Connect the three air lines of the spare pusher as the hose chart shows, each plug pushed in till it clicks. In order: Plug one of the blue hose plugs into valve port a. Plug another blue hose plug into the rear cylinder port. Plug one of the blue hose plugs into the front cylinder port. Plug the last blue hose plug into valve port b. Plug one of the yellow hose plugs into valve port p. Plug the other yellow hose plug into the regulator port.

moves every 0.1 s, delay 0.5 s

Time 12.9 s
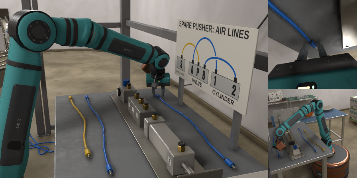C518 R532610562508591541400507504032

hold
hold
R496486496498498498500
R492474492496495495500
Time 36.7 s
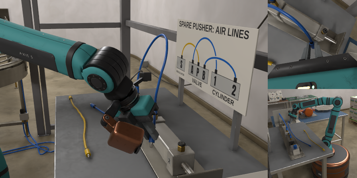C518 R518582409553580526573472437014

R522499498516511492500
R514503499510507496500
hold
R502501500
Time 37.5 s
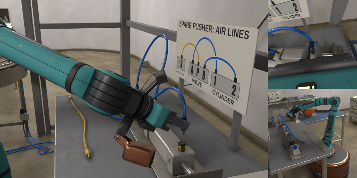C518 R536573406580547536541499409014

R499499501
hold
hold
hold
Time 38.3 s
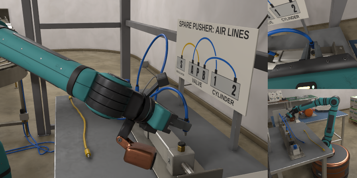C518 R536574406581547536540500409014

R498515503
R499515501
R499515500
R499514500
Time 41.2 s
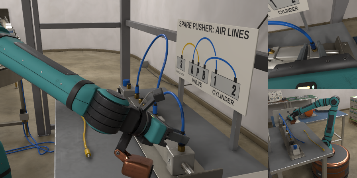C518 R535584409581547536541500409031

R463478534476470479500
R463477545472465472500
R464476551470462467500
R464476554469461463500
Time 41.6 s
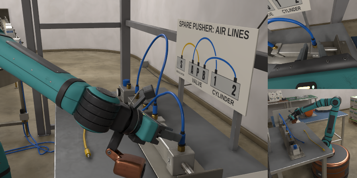C518 R527580408580545539546494411034

R465477555469461461503
R465478554470462459500
R464479554471462458500
R463480553472462457500
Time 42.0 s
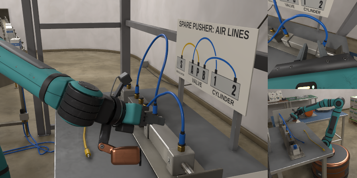C518 R516574419576538553565459436034

R463482553473461457503
R463485553474460457500
R463489553475458458500
R465494553477457459500
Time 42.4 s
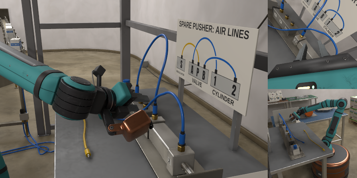C518 R506567436564529571556419482037

R467500553478455461500
R470506553480453462500
R473511552481451463503
R477516550483450464500
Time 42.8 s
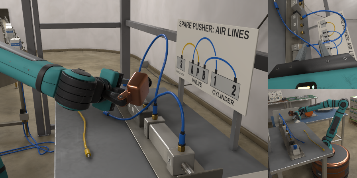C518 R495563452545527585514404523040

R481521548484449465500
R484525547485449466500
R486529545485448466500
R486531543486448466500
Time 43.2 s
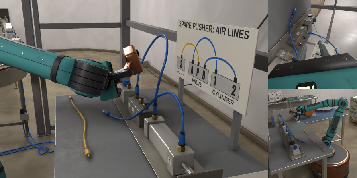C518 R485564468515536592461417539044

R486533541486448465500
R487534540486448465500
R489535539486449465500
R492535536487453468500
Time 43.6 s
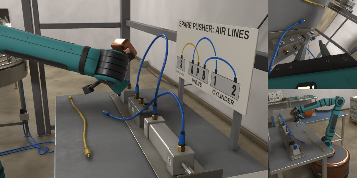C518 R480571482484552584419445518043

R496536533489458471500
R498537525492467477500
R499535518495476483500
R499526511497486490500
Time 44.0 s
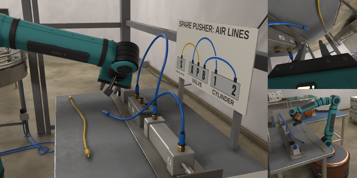C518 R476581494467573560406478475043

R499515505
hold
hold
hold
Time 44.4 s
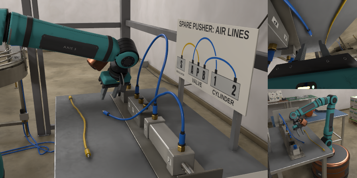C518 R475592503469587539419498441043

hold
hold
hold
hold
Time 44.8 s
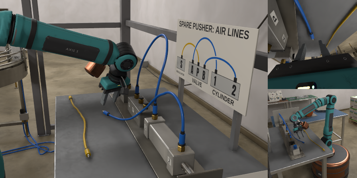C518 R475596504471588536423500437043

R499499499
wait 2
R498511501499499499500
R496523503499499499488
R494535505
R492537506499500499500
R494530505
R496520503
R498510501
hold
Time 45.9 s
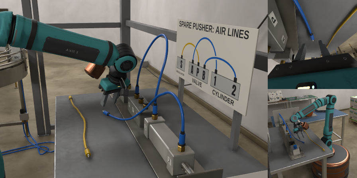C518 R475600505471589535423500436031

hold
R498500500500500500468
hold
hold
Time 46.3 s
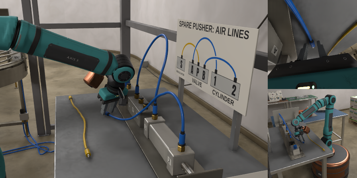C518 R473609506471589535423500436031

R499499499
hold
hold
R502486498499499497500
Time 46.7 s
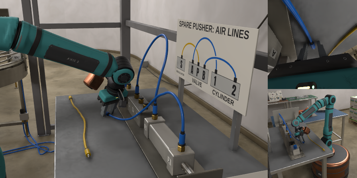C518 R473610506472589535423500436015

R505475495497497493500
R512467491493494486500
R520468486489492479500
R529471481485489471500
R535473478483487466500
R538473477481485463500
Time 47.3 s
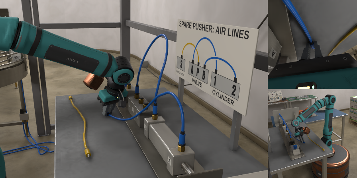C518 R474609506472590534423501436014

R541471476480485461500
R541469476480484461500
R540468475480484460500
R538466475480483460500
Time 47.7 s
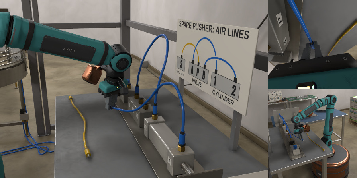C518 R480600502490597522430509429014

R536465475480483460500
R534463476480483461500
R533462476480483462500
R531463477480483464500
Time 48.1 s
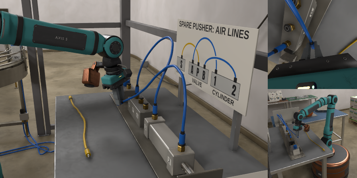C518 R492592495526597504448517416014

R529467479481484467500
R524480484485487474500
R520494489489491481500
R513502494493495489500
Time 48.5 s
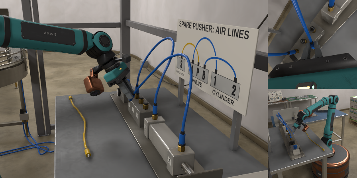C518 R503582487562578493471515406014

hold
hold
hold
hold
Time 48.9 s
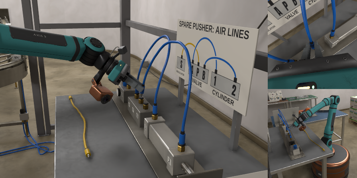C518 R512573481585553493489504401014

hold
hold
hold
hold
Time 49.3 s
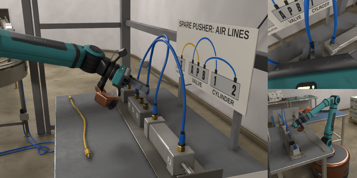C518 R515574480588546493493500400014

hold
hold
R499504504500499499500
R498509508500499498500
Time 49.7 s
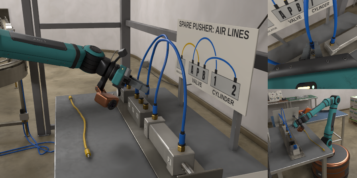C518 R515574480588546493493500400014

R498513508
R498515506
R499514502
R499515501
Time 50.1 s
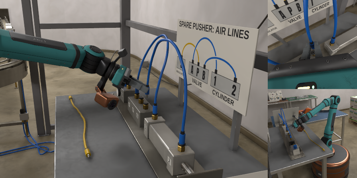C518 R515574480588547493493500400014

R499515500
R499515500500500501500
R500519500
R500523500500500505500
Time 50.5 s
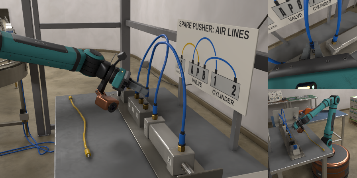C518 R515578482589545494493500400014

R501524500
hold
hold
hold
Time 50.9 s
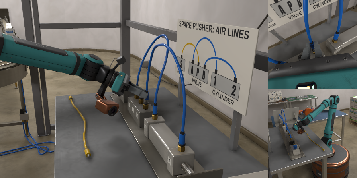C518 R514580483590542494493501400014

hold
hold
hold
R502501498500500508500
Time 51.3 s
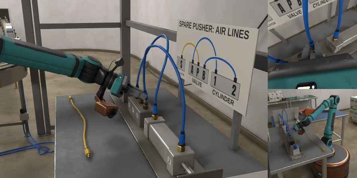C518 R513582483590542495494501400015

R500487497500500512500
R501478494500501515500
R501472492500501513500
R500477493
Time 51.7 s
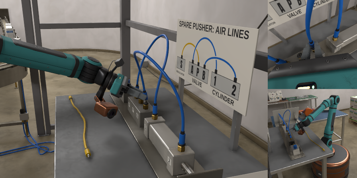C518 R513582483590543495494501400014

R499486496501500505500
R499494498
hold
hold
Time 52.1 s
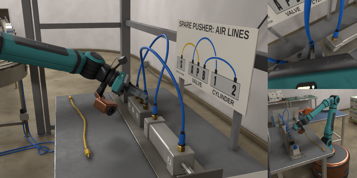C518 R514580482585552494493500400014

hold
hold
hold
hold
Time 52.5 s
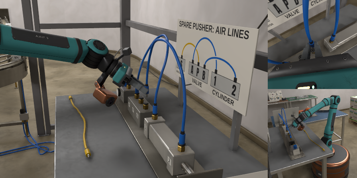C518 R514575480582557495493500400014

hold
hold
R498504504499500501500
R498509508
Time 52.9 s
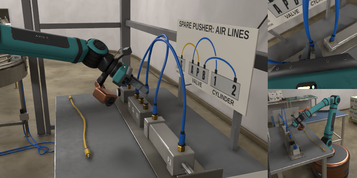C518 R514575480582558495493501400014

R498513509
R498515506500500501500
R498515503
R498515501
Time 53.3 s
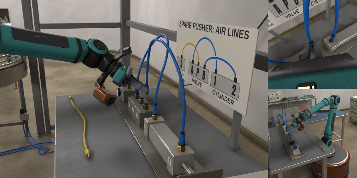C518 R514575480582558495493501400014

R499515500500500501500
R500515500
R500514500
R500515500500500502500
